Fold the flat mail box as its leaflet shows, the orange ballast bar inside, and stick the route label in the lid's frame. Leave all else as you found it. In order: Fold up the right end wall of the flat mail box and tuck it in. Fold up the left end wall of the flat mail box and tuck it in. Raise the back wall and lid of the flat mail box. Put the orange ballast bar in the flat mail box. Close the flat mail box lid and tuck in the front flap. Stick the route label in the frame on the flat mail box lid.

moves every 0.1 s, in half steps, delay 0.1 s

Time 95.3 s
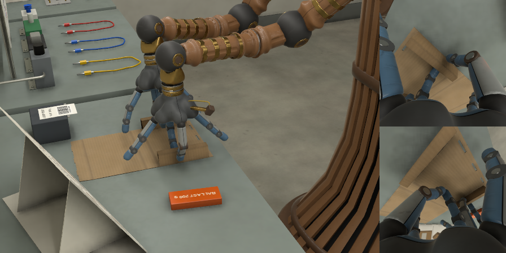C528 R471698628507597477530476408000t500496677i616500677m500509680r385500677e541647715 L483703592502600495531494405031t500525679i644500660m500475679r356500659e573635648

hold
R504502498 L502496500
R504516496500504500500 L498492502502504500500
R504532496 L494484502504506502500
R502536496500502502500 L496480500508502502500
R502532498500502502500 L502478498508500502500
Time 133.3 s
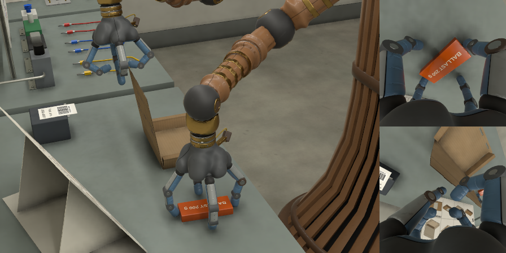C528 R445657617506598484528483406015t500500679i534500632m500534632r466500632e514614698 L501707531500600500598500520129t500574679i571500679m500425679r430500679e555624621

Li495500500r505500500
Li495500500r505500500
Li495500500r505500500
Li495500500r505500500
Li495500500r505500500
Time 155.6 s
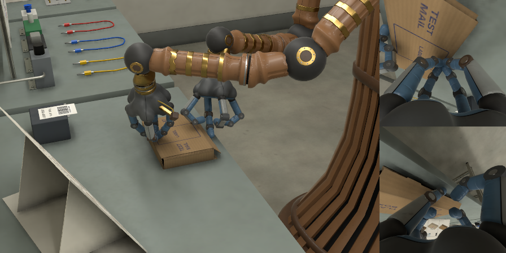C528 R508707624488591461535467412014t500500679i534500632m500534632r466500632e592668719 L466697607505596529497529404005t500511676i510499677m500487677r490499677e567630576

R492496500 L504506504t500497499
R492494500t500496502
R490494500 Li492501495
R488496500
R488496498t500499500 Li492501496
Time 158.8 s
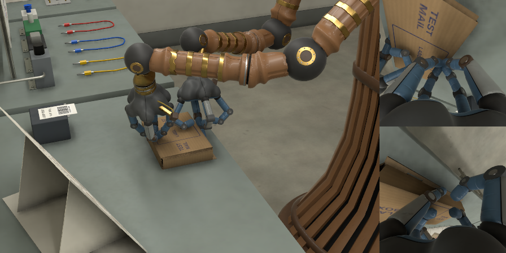C528 R502707622506594466530466411014t500500679i534500632m500534632r466500631e569662718 L466697607505596529497529404004t500510676i510499677m500486677r490499677e567630576

R498502500
Rt500499500r499499502
R498502500502500496500t500498500
R500502500502500492500t500495502r499499502
R500502502502500490500t500496502e466486501
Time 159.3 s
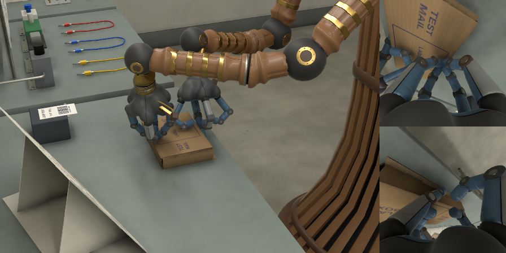C528 R502707622506594467529466411014t500500679i534500632m500534632r466500631e569662718 L466697607505596529497529404004t500510676i510499677m500486677r490499677e567630576

R498504502504500488500r498500503
R498504502505500486500t500498501
R498506502505500486500r498499503
R498506500502498490500
Rt500499500r497498504
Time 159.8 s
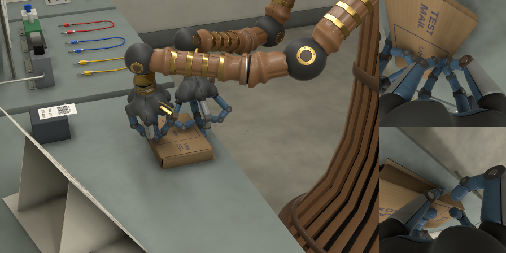C528 R502706622514594469526466410016t500498679i534500632m500534632r467501631e563660718 L466697607505596529497529404005t500511676i510499677m500486677r490499677e567630576

Rt500501500
hold
R500508502502500496500r497498505
R504508502498500506500t500502499
R510506504493498518500t500501499
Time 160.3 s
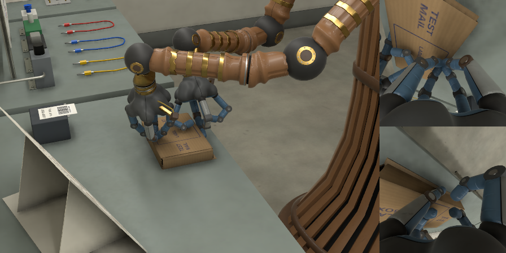C528 R502706622513594469527466410016t500498680i534500632m500534632r467501632e563660718 L466698607505596529497529404004t500510676i510499677m500486677r490499677e567630576

R516502505493498522500t500501499r497497503
R520490507493500522500 L506504504
R517468515493500520500r501501498 L506492502
R509446524495500516500r502502497 L506476500
R493430532499494518500 L510464488504494502500e507500480
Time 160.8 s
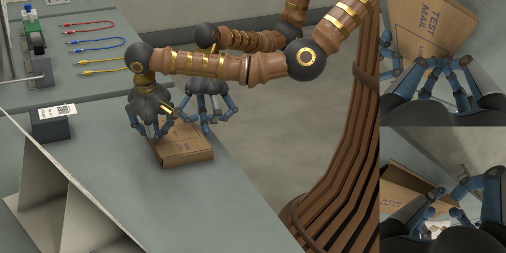C528 R505702625495592462534466412014t500500679i534500632m500534632r464499634e580666720 L467696607505596529497529404005t500512677i510500677m500487677r490500677e567630576

R477426537503486522500 L517464473508486502500m500507496
R459442532507478524500 L526478459510480502500
R445462526511472522500 L530492451512478504500
R439474522513470519500 L532500449514476505500i494500496r506500496
R437476520513470519500 L530500451514476505500m500506497
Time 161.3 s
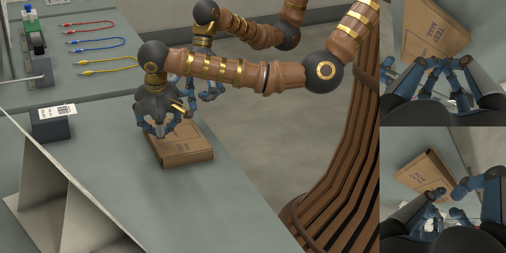C528 R494687633483592465556480420014t500500678i534500632m500534632r466500633e578665721 L472690598496593537511537408005t500512677i510500677m500487677r490500677e577636570

R439478522513472519500 L526498457512478504500
R443478522513472519500 L523498463510482502500i493500496m500507496
R443478520513472521500 L519498473508488502500r507500496
R441476520511470520500 L513498482506492502500
R441478522513470519500 L508498492502494500500
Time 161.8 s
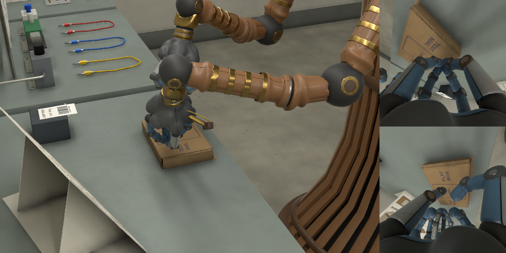C528 R478682638476592471576499435014t500500678i534500632m500534632r466500633e563660725 L477690588487589544525546415005t500512677i510500677m500487677r490500677e589644568

R439478524513472519500 L504500500
R439480522513472521500
R437482520513472521500
R437486520513472519500 L502498500
R435490516515472519500
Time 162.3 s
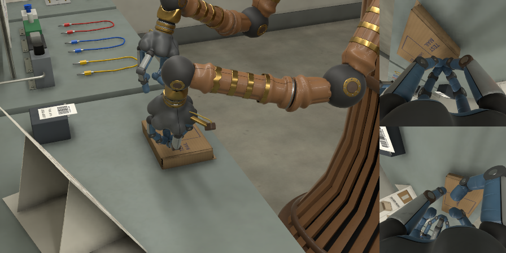C528 R458676644466591475590524464014t500500679i534500632m500534632r466500633e551654729 L478690587486589544527547416005t500512677i510500677m500487677r490500677e591645568

R431494513515474521500
R429498513515474521500e453466518
R428500511517474519500e451464516
R428498511517474519500
R430500509517474521500
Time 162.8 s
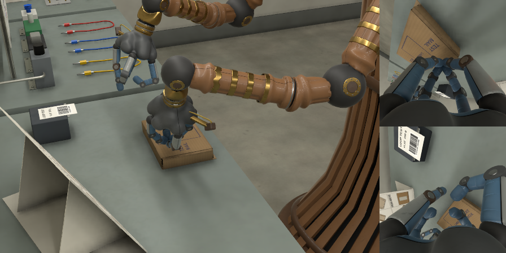C528 R438676648457588480590543494014t500500679i534500632m500534632r466500633e539646734 L478690587486589544527546416005t500512677i510500677m500487677r490500677e591645567

R428502511517474521500
R426510509515474521500
R426520505513474519500
R438538502510482512500
R452548496504492508500
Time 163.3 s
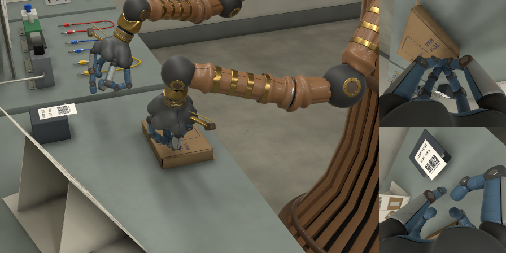C528 R416679650447583482580556523015t500500679i534500632m500534632r466500632e529637735 L478690587486589544527546416005t500512677i510500677m500487677r490500677e591645568

R470544493
R484532491500500502500
R496518496
hold
R504500500
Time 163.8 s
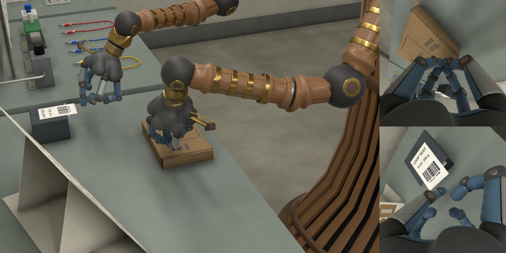C528 R409689649446582482578557526015t500500679i534500632m500534632r466500632e525634732 L478690587486589544527546416005t500512677i510500677m500487677r490500677e591645568

hold
Rt500490504i495500502m500495502r505500502
hold
Rt500490504i495500502m500495502r505500502
Rt500490503i497500502m500495502r503500502
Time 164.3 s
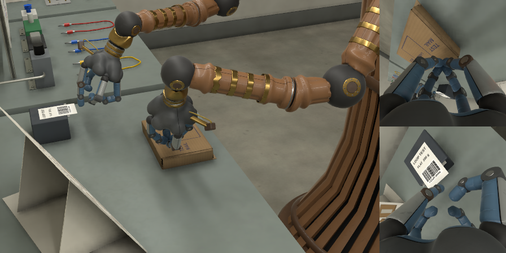C528 R409689649446582482578557526019t500491682i530500634m500530634r470500634e526635732 L478690587486589544527546416005t500512677i510500677m500487677r490500677e591645568

Rt500490503i498500503m500495501r502500503
Rt500490503i499500503m500495501r501500503
Rt500490502i500500504m500495501r500500503
Rt500490502i501500504m500495501r500500504
Rt500490502i501500504m500495501r499500504
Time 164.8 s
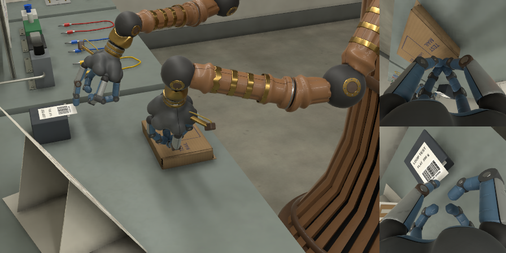C528 R409689649446582482578557525028t500475686i528500639m500523637r472500639e526635732 L478690587486589544527546416005t500512677i510500677m500487677r490500677e591645568

Rt500490501i501500504m500495501r499500504
Rt500489501i501500504m500495501r499500504
Rt500489501i501500504m500495501r499500504
Rt500496500i501500504m500495501r499500504
Ri501500504m500496501r498500504
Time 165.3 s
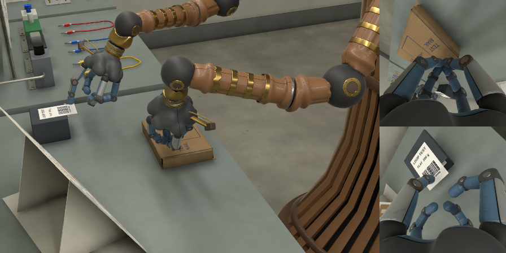C528 R409689649446582482578557525037t500458689i530500645m500515639r470500646e526635732 L478690587486589544527546416005t500512677i510500677m500487677r490500677e591645568

Rt500491500i507500511m500505513r493500511
Rt500469501i530500528m500534536r469500528
Rt500451497i560500531m500565542r441500531
Rt500453493i567500518m500576526r434500518
Rt500463490i545500504m500557505r456500504
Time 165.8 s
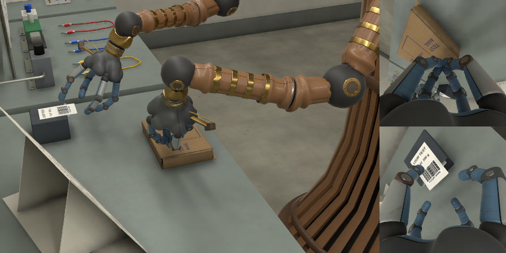C528 R409689649446582482578557525121t500419688i575500680m500560682r425500680e526635732 L478690587486589544527546416005t500512677i510500677m500487677r490500677e591645568

Rt500479493i519500498m500532496r481500498
Ri509500498m500518495r491500498
Rt500498499
Rt500499499
hold
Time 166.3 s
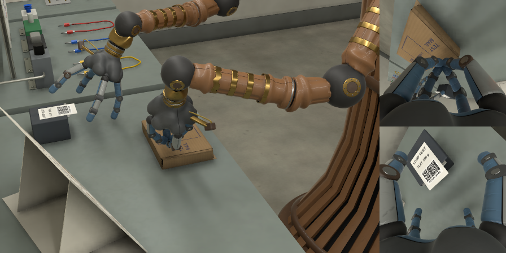C528 R409689649446582482578557525195t500391679i609500679m500608679r391500679e526635732 L478690587486589544527546416005t500512677i510500677m500487677r490500677e591645568

Rt500503499i500500499m500499499r500500499
Rt500518505i486500504m500486504r514500504
Rt500521506
Rt500521506i486500504m500486504r514500504
Rt500521504i486500503m500486503r514500503
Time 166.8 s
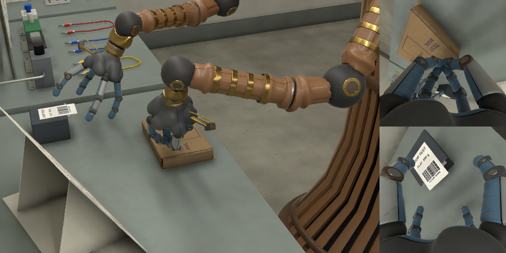C528 R409689649446582482578557525169t500409684i598500682m500597682r403500682e526635732 L478690587486589544527546416005t500512677i510500677m500487677r490500677e591645568

Rt500521502i486500502m500486502r514500502
Rt500521501i488500501m500486501r511500501
Rt500521499i491500500m500486501r508500500
Rt500521498i493500500m500486501r507500500
Rt500521497i493500500m500486500r506500500
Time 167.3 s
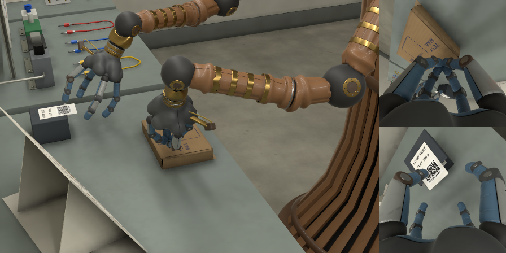C528 R409689649446582482578557525119t500440687i581500684m500578684r419500685e526635732 L478690587486589544527546416005t500512677i510500677m500487677r490500677e591645568

Rt500522495i494500500m500486500r505500500
Rt500520494i495500499m500486499r504500499
Rt500514496i496500499m500486499r504500499
R500498500t500505499i499500500m500495500r501500500
R494500498t500503499i499500499m500496499r501500499
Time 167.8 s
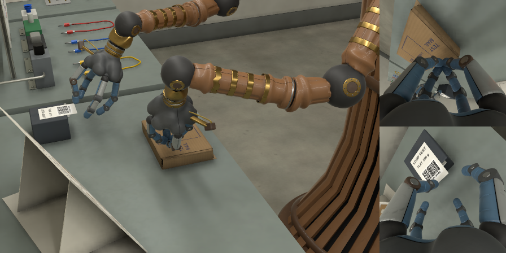C528 R409689649446582482578557525062t500473679i572500683m500555684r427500684e526635732 L478690587486589544527546416005t500512677i510500677m500487677r490500677e591645568

R486502495m500496499
R476504493
R470504493i498500500m500496500r502500500
R468502493i498500500r503500500
R470500493m500497500
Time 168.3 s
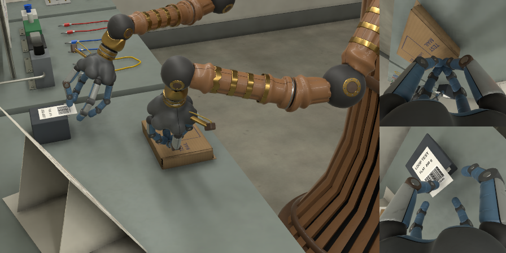C528 R404690647446582482578557526056t500475679i571500683m500550683r428500683e522631728 L478690587486589544527546416005t500512677i510500677m500487677r490500677e591645568

R474496491m500496499
R480492493m500496499
R490486496
R498486500m500497500
R502490502
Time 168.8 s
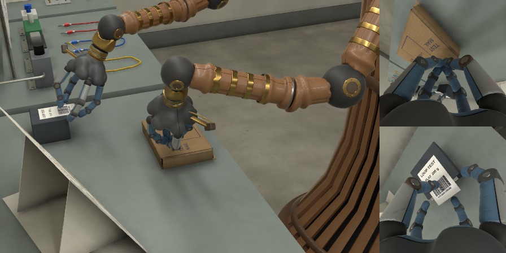C528 R397689645446582482578557526051t500475679i569500683m500545683r431500683e517625723 L478690587486589544527546416005t500512677i510500677m500487677r490500677e591645568

Rm500497500
Rm500497499
Rm500497499
Rm500497499
Rm500498500
Rm500498500
R502496502m500498500
Rm500498500
Ri499500500m500497500
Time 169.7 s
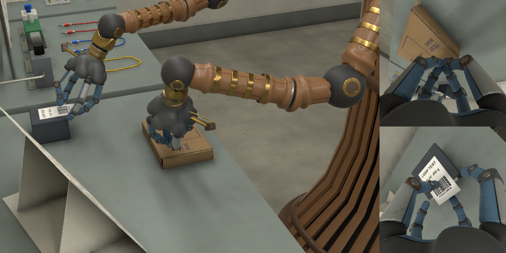C528 R397689645446582482578557525044t500475679i569500683m500539682r431500683e517625723 L478690587486589544527546416005t500512677i510500677m500487677r490500677e591645568

hold
Rm500497499
Rm500497499
R502502500m500497499
R500504500
Rm500497499
hold
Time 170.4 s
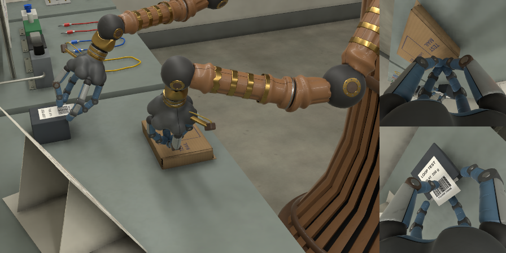C528 R396690645446582482578557525039t500475679i569500683m500534681r431500683e517625723 L478690587486589544527546416005t500512677i510500677m500487677r490500677e591645568

R504496502
R504494502m500498500
R504494500
R504494500m500498500
Rm500497499
hold
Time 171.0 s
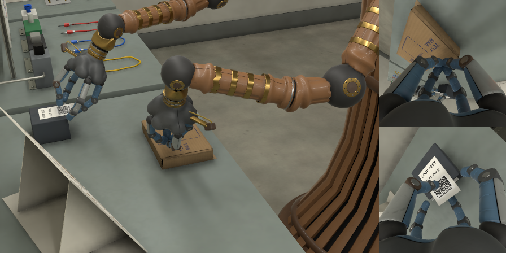C528 R397689645446582482578557525036t500475679i569500683m500530680r431500683e517625723 L478690587486589544527546416005t500512677i510500677m500487677r490500677e591645568

Rm500497499
hold
Rt500503500
Rm500498500
Rt500503500
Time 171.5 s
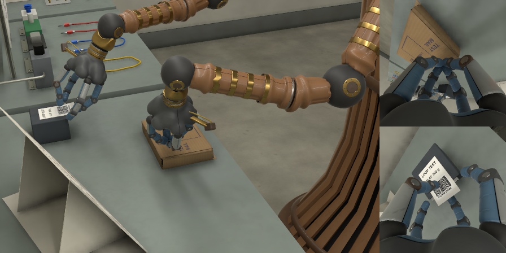C528 R397689645446582482578557525032t500476679i569500683m500527679r431500683e517625723 L478690587486589544527546416005t500512677i510500677m500487677r490500677e591645568

Rt500503499
Rm500498500
Rt500503499
Rt500503499
Rm500498500
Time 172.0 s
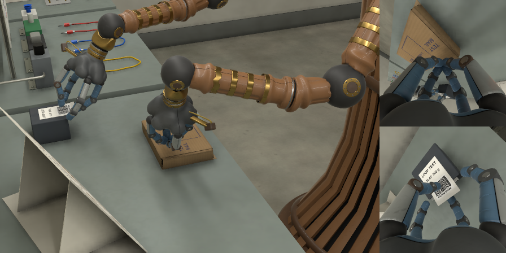C528 R397689645446582482578557525025t500480678i569500683m500525679r431500683e517625723 L478690587486589544527546416005t500512677i510500677m500487677r490500677e591645568

Rt500503499
hold
Rt500503499m500498500
Rt500503499
Rt500503499
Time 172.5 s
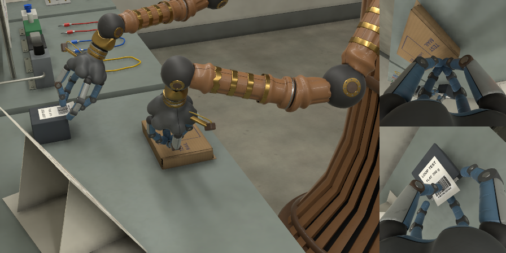C528 R397689645446582482578557525018t500485676i569500683m500523679r431500683e517625723 L478690587486589544527546416005t500512677i510500677m500487677r490500677e591645568

Rt500503499m500498500
Rt500503499
Rt500503499
Rt500503499m500498500
Rt500502500
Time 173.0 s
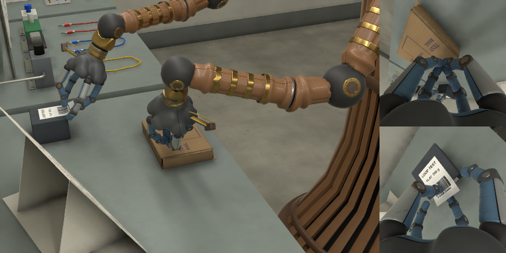C528 R397689645446582482578557525011t500490675i569500683m500520679r431500683e517625723 L478690587486589544527546416005t500512677i510500677m500487677r490500677e591645568

hold
Rt500505497m500498500
hold
Rt500505497
Rt500504498m500498500
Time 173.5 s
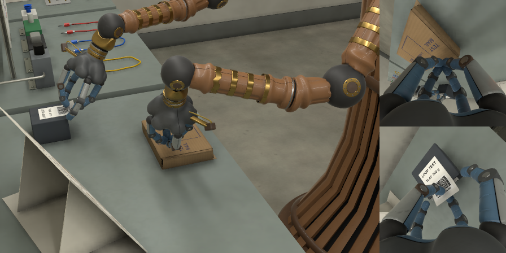C528 R397689645446582482578557525003t500495672i569500683m500518680r431500683e517625723 L478690587486589544527546416005t500512677i510500677m500487677r490500677e591645568

Rt500504498
hold
Rm500498500
Rt500501499
hold
Rt500501499m499497499
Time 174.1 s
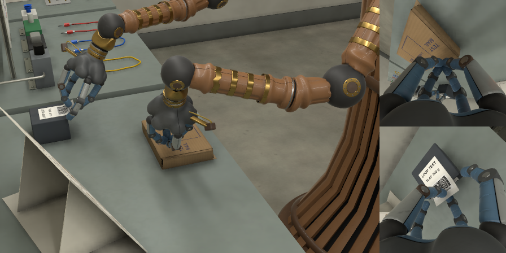C528 R397689645446582482578557525000t500500670i569500683m500516680r431500683e517625723 L478690587486589544527546416005t500512677i510500677m500487677r490500677e591645568

Rt500502499
Rm499496498
Rt500499500
Rt500497501
R502492500500500502500
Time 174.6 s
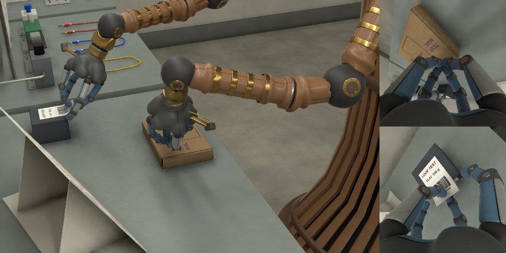C528 R397689645446582482578557525000t500500670i569500683m500516680r431500683e517625723 L478690587486589544527546416005t500512677i510500677m500487677r490500677e591645568

R500482500498500504500t500497501
R498470500498500506500t500499500
R496462498498500508500
R492460496496500510500
R490460496495500514500t500505497
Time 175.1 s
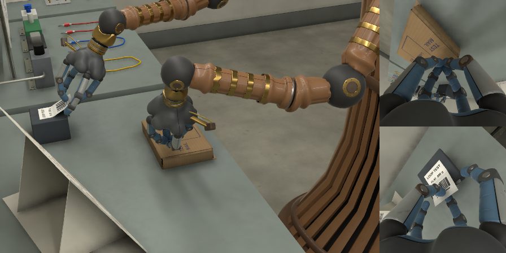C528 R395683645442579480575561525000t500497670i569500683m499513679r431500683e518626725 L478690587486589544527546416005t500512677i510500677m500487677r490500677e591645568

R490460498495500514500
R490460498495500514500t500505497
R494460498495500514500t500505497
R498458498495500514500
R500458500496500512500
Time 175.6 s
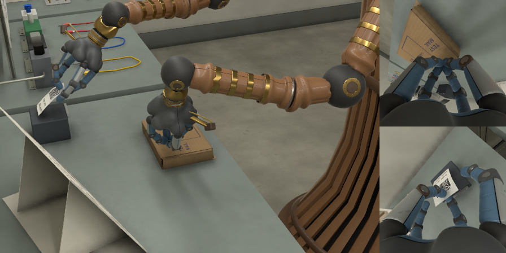C528 R392672643433571477567571522000t500500669i569500683m499515680r431500683e519627728 L478690587486589544527547416005t500512677i510500677m500487677r490500677e591645568

R502462500496500512500
R502474500
R502488500500500504500
hold
hold
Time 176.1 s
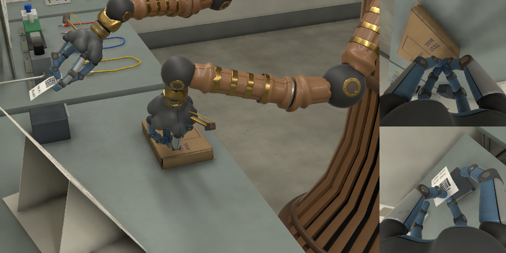C528 R392664643428565475561576520000t500502668i569500683m499515680r431500683e520629730 L478690587486589544527547416005t500512677i510500677m500487677r490500677e591645568

hold
R528498497500500498500
R558498492500500496500
R582498489502500496500
R595498488502498494500
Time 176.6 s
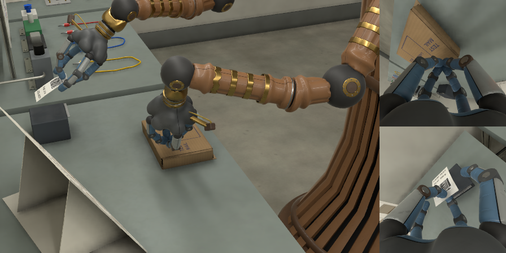C528 R397664642428565476562576520000t500502668i569500683m499516680r431500683e523632732 L478690587486589544527546416005t500512677i510500677m500487677r490500677e591645568

R601502486502500492500
R603506486502500492500
R603506484502500492500
R601506480504500492500
R599508474504500492500
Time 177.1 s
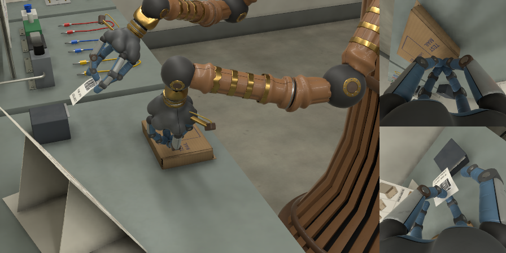C528 R425665638432570476566572521000t500502668i568500683m499516680r431500683e535643735 L478690587486589544527547416005t500512677i510500677m500487677r490500677e591645567

R597510472504500492500
R597510468504500490500
R599512466502500490500 L502500502
R597512466502500492500 L498510502504500496500
R597514466504500492500 L494518502508500490500
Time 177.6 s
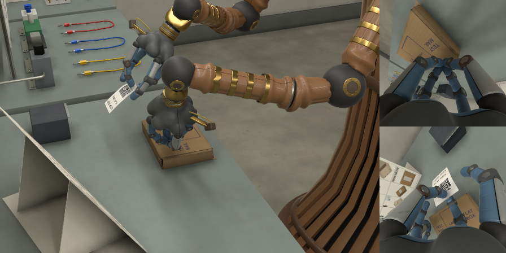C528 R452668630437575478571566523000t500502668i568500683m499516680r431500683e545650731 L478690587486589544527547416005t500512677i510500677m500487677r490500677e591645568

R597514466504500490500 L492522502508500488500
R593514468504500490500 L494522500506500490500
R583518471504500492500 L498516502504500494500
R569522477502500494500 L500510504
R551528482502500494500 L502510504
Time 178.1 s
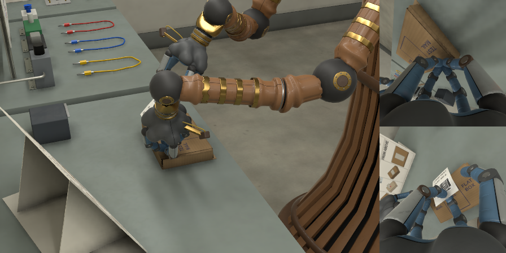C528 R477672621443580480576560525000t500502668i568500683m499516680r431500683e552655725 L476696587494586550531550419005t500512677i510500677m500487677r490500677e584641567

R535530487 L504510502
R522526491 Li492501496m500508496r508501496
R512518494500500498500 Lt500497499
R506508498
Lt500498499
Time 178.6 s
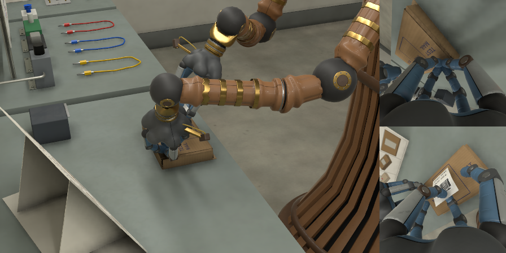C528 R486679617445582481577558526000t500502668i568500683m499516680r431500683e557657723 L476697587493586550531550419004t500510676i510499677m500486677r490499677e584641567

Li493501496m500508496r507501496
Lt500499499m500507496
Li494501496r506501496
Lt500499500
R500498502 Lt500498500i493501496m500508496r507501496
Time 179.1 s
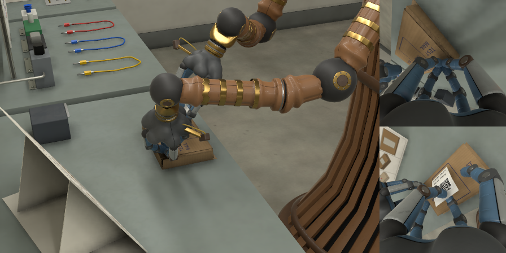C528 R486680617446582481578557526000t500502668i568500683m499516680r431500683e557657723 L476697587493586550531550419004t500510675i510499677m500486677r490499677e584641567

R500500504 Lt500497499i491501495m500509495r509501495
R500500504
Lt500498499i492502496r508502496
Lm500508496
Lt500499499i493502496r507502496
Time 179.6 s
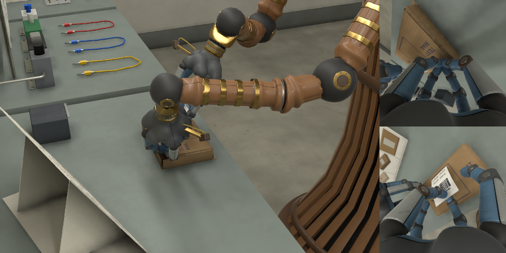C528 R486680617446582481578557526000t500502668i568500683m499516680r431500683e557658723 L476697587493586550531550419004t500510676i510498677m500486677r490498677e584641567

R500504500 Lm500507496
R496512498 Lt500499500i494501497r506501497
R496516498 Li493501496r507501496
R498516500 Lt500498499i492501495m500509495
R500516502 Lt500498499i492502496m500508496
